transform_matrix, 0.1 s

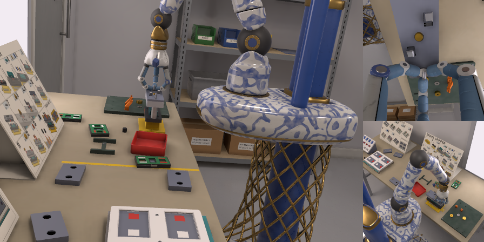R 353 -141 107, 0 -1 -100, 76 -65 1, 14, tips 0 -15 133, 14 7 132, -13 6 132. Base. Camera 570 1261 426, -22 -93 -29, -97 20 12
matrix: 0.653 0.757 0.002 0.353 0.757 -0.653 -0.006 -0.141 -0.003 0.006 -1.000 0.107; gripper: 0.014; thumb: 0.000 -0.015 0.133; index: 0.014 0.007 0.132; middle: -0.013 0.006 0.132
base: 0.000 0.000 0.000

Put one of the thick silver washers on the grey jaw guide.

matrix: 0.653 0.757 0.002 0.353 0.757 -0.653 -0.006 -0.140 -0.003 0.006 -1.000 0.107; gripper: 0.020; thumb: 0.000 -0.019 0.133; index: 0.017 0.009 0.132; middle: -0.017 0.009 0.132
